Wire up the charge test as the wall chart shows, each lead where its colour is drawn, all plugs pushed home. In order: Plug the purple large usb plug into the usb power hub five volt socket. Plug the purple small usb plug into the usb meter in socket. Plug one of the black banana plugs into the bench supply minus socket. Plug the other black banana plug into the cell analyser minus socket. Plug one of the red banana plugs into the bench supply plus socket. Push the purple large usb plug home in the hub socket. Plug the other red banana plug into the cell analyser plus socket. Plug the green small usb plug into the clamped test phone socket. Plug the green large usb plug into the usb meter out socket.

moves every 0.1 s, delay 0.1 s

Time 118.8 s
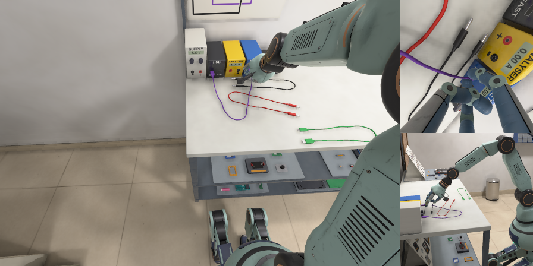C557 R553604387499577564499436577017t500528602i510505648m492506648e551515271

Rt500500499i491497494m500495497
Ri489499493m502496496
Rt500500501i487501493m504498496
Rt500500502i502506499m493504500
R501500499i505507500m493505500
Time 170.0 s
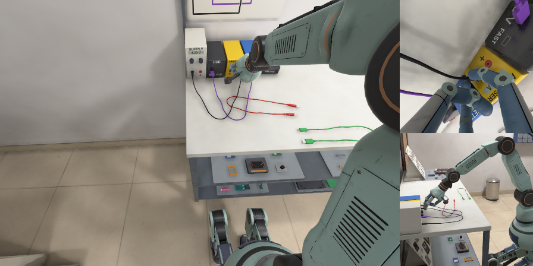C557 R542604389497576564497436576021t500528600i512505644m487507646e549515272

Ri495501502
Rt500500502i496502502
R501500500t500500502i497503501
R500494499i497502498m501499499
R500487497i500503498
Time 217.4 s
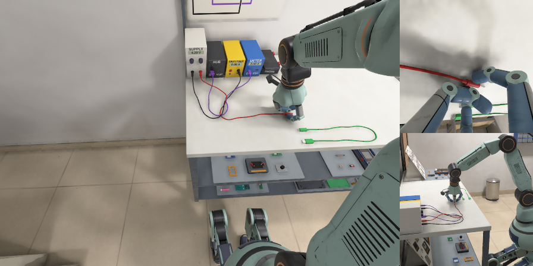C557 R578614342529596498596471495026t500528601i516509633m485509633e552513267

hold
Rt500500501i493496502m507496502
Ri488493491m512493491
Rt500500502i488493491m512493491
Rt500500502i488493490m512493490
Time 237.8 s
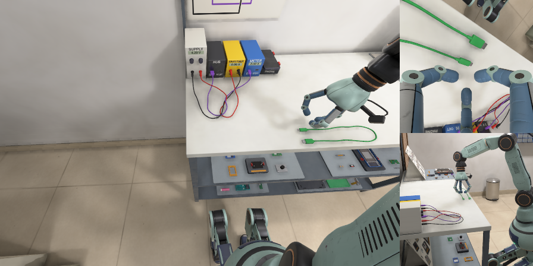C557 R590602326470595499405470494028t500478633i519511633m481511633e560511262

R504502497
R501501499500499500500
hold
hold
Rt500507503
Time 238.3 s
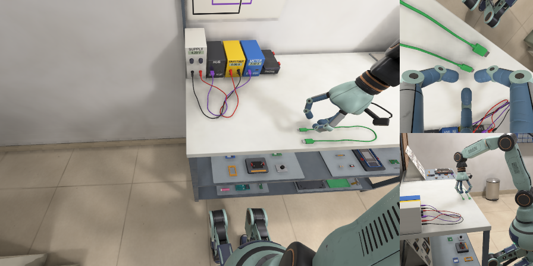C557 R591603325471596498405470491028t500478633i519511633m481511633e560511262

Rt500509506
Rt500515498
Rt500520489
Rt500520488
Rt500519487
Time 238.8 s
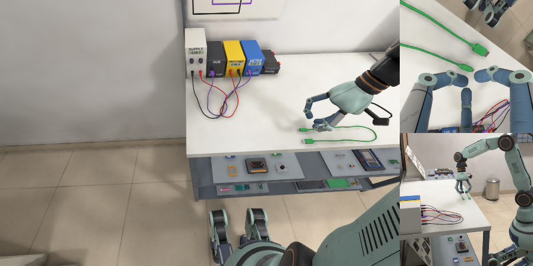C557 R591603325471596498405471491014t500498629i519511633m481511633e560511262

Rt500517485
Rt500516484
Rt500514483
Rt500510487
hold
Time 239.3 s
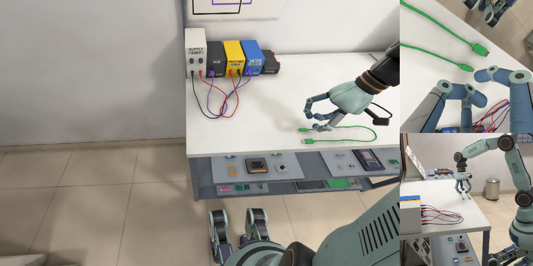C557 R591603325471596498405471491030t500526604i519511633m481511633e560511262

hold
R501506500t500500498
R502514500t500500499
R501520500500501499500
R500522500t500500501
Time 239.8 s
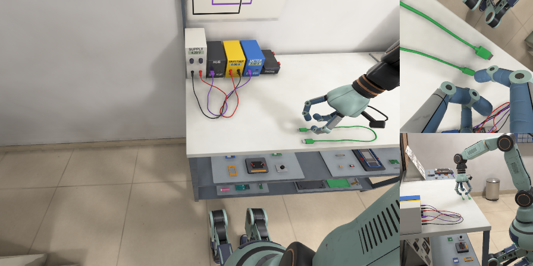C557 R592608325471596498405471492032t500528600i519511633m481511633e561512264

R500517500t500500502
R500511500t500501502
R500505500
hold
R500500500
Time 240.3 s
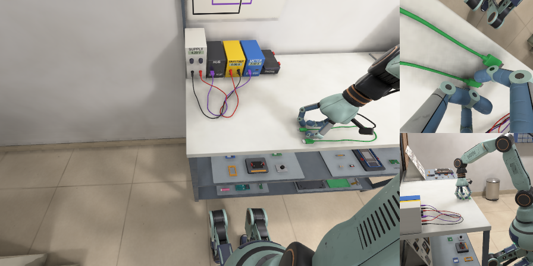C557 R592614325471596498405471492032t500529602i519511633m481511633e562513266

hold
hold
R500500501499501501500
R499499501
hold
R500500500
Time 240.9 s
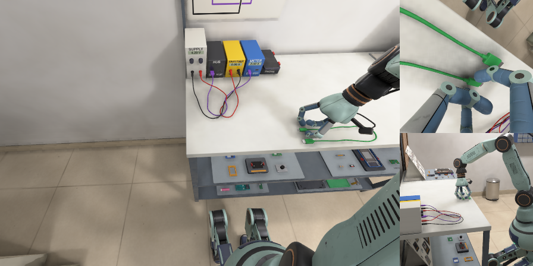C557 R591613326471596497405470493032t500529602i519511633m481511633e563513266

hold
hold
Ri496497501m504497501
hold
Ri492495495m508495495
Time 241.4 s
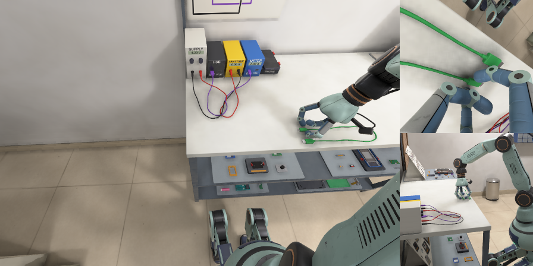C557 R591613326471596497405470493030t500529602i518510634m483510633e563513266

Ri492496495m508496495
Ri492496494m508496494
Ri492497494m508497494
Rt500499498
Rt500499499
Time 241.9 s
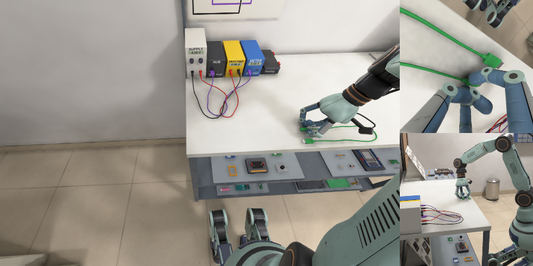C557 R591613326471596497405470493022t500529602i513505630m487505630e563513266

Rt500499499i492499495
Rt500499498
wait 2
R500495500
R500490500
R500489500
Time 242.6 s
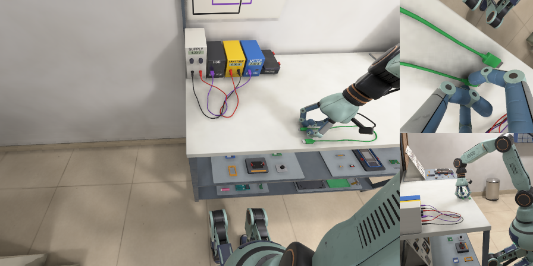C557 R591612326471596497405471493021t500527599i513505630m487505630e562513265

R500490500
R500493500
hold
hold
hold
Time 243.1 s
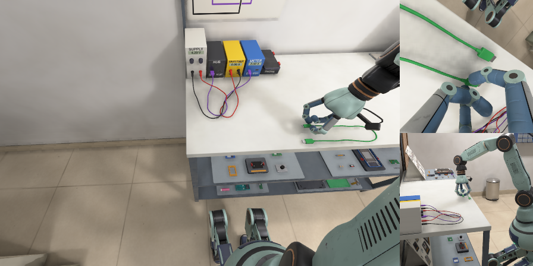C557 R591608326471596497405471493021t500527599i513505630m487505630e562513264

R495500500500502500500
R489498501500505501500
R482496502500508501500
R477495503501511501500
R475495506501514501500
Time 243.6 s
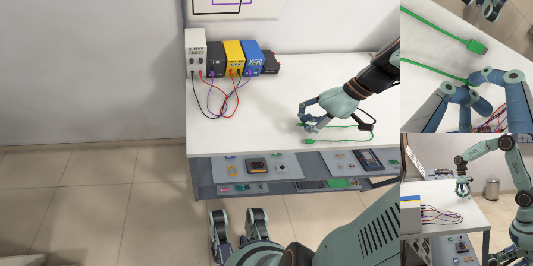C557 R584607327470595501405470504021t500527599i513505630m487504630e558511261

R476496509500516501500
R479496513500517501500
R481496516501517502500
R485497518501518502500
R489498520501518502500
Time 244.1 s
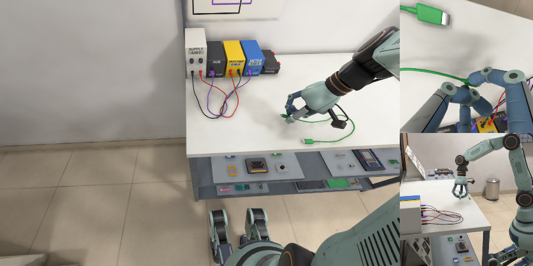C557 R573605334470595512412468534021t500527599i513505630m487504630e555509258

R491498522501517502500
R493498523501517501500
R496498524501518501500
R498498525501518502500
R500499525502517502500
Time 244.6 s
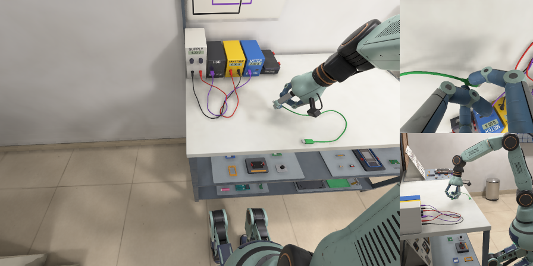C557 R570604348473594522429465561021t500527599i513505630m487504630e555510261

R502500526502517501500
R503500527502518501500
R504500528502518501500
R505500527502517501500
R506500527502517501500
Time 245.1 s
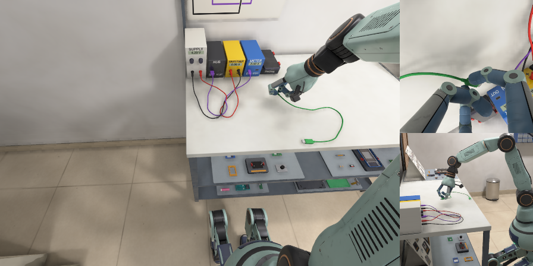C557 R572604363480592533453462580021t500527599i513505630m487504630e557513267

R507501526502518501500
R508502526502518500500
R507502527501517500500
R506503529501516500500
R503504528501513500500
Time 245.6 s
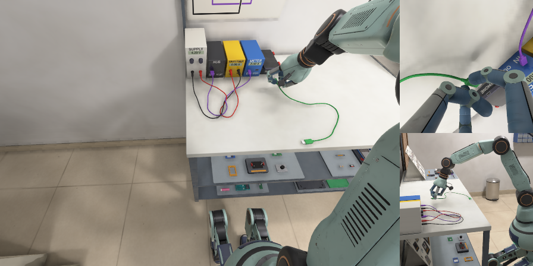C557 R577605378491592539481460590021t500527599i513505630m487504630e558518275

R501503525501510500500
R499502520501507500500
R499501513501505500500
R500500506
hold
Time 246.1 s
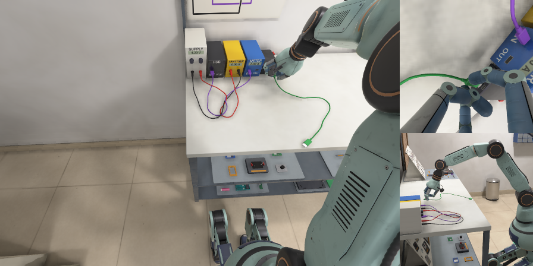C557 R577606387496591541493459591021t500527599i513505630m487504630e559522281

hold
hold
R501501503t500501502
R502501506t500501503
R503501506t500501503
R503500505
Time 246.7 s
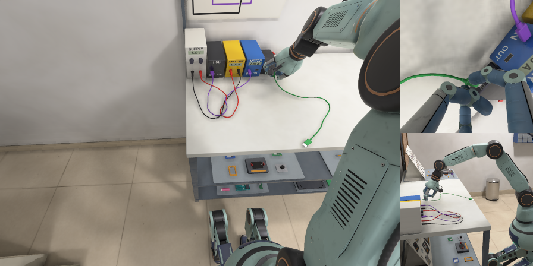C557 R578606389496591541493459591021t500528602i513505630m487504630e559523283

R502500504t500500498
R501501504
R501501503
R501501503
R501500503
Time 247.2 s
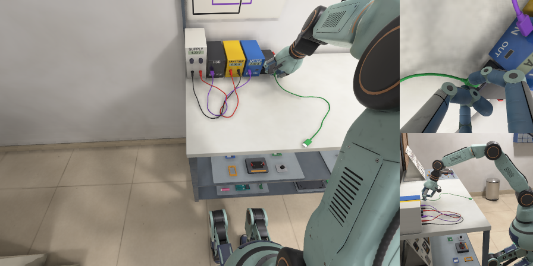C557 R578607391496591541493459591021t500528600i513505630m487504629e560524285

R500500503
hold
hold
R500500501
hold
Ri508504503m492504503
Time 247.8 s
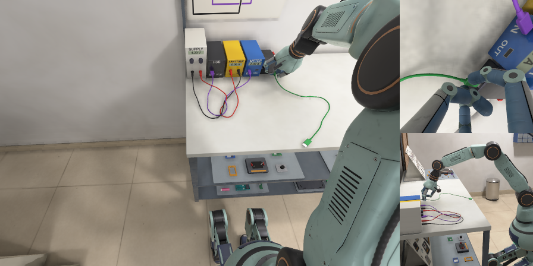C557 R578607392496591541493459591021t500528600i513504629m487504629e560525285

Ri513509507m487509507
Ri512511507m489511507
Ri499503504m500503504
Ri492498502m508497502
Rt500500501i493496502m507496502
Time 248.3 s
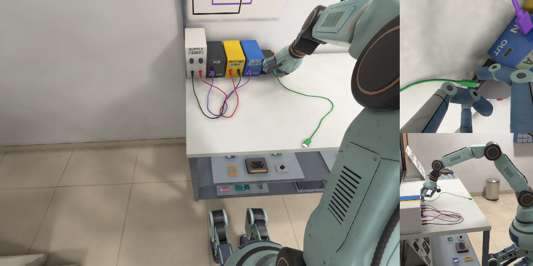C557 R578607392496591541493459591036t500528600i522512636m479512636e560525285

Rt500500502i493496502m507496502
Rt500500502i497498503m503498503
Rt500500502i499499503m501500503
Ri502501504m500500503
Ri503502504m500500503
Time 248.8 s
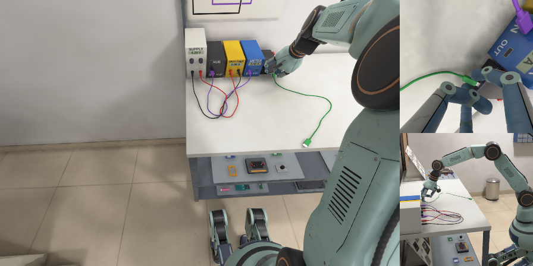C557 R578607392496591541493459591026t500528602i516509641m485508641e560525285

Ri503502504m501500503
Rt500500498i503502503m500501503
Rt500500497m497503504
Rm494505504
Rm494504503
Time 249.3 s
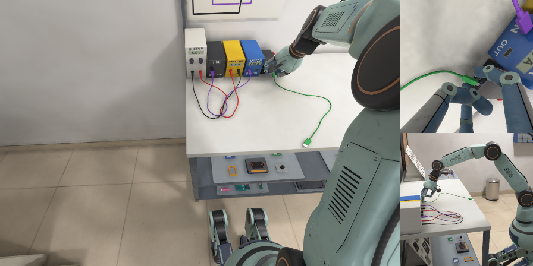C557 R578607392496591541493459591032t500528600i519511646m482511646e560525285

Rt500500501m497501501
Ri500500501m500499500
R501500500502498500500t500500502m501499499
R502501499505496500500t500500502
R503502498507494501500
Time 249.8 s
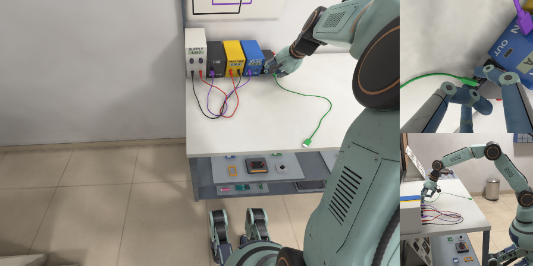C557 R579607392495590544490456589033t500528602i520511647m480512647e560524284

R503502497508493501500
R502502497509492501500
R502502498509493502500
R503502498508493502500
R504502499507494502500
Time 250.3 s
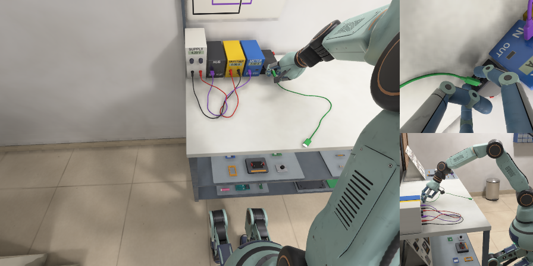C557 R580608391487582555481443580033t500528603i520511647m480512646e561522281

R503501499505496501500
hold
R500500500
hold
hold
R499499499498500500500
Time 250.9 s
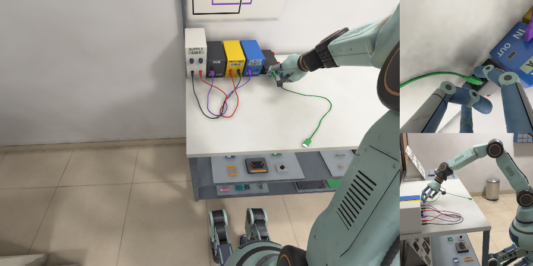C557 R581608391483579559478439576033t500528603i520511647m480512646e562522280

R498498499495501499500
R498498499496502499500
hold
hold
hold
Ri493496501m507496501
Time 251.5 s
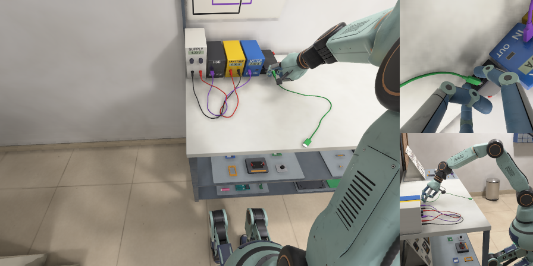C557 R580607390485582556478442579033t500528603i520511647m480512646e562522281

Ri488493496m512493496
Ri487493495m513493495
Ri486492493m513492494
Ri486494492m513493493
Ri485495492m515495493
